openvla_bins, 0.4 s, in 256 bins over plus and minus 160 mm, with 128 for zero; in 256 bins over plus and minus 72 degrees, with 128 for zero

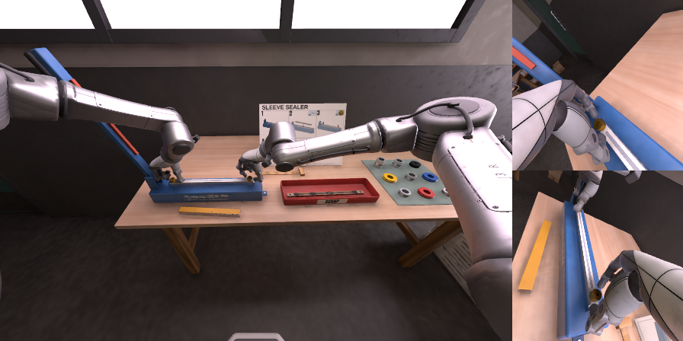R -22 31 673, 0 77 64, -85 -34 40, 18, tips 16 27 122, 17 75 123, 7 47 76, -11 44 68. L -324 39 663, 1 77 64, 96 18 -23, 17, tips 16 -27 122, 18 -74 123, 7 -46 77, -11 -45 67. Base. Head 0 40. Camera 549, 0 -76 -65

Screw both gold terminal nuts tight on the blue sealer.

128 127 127 128 128 128 43 128 128 128 128 128 128 128 128 129 128 128 128 128 126 125 128 128 128 42 128 128 128 128 128 128 128 128 129 128 128 129 128 128 128 128 128
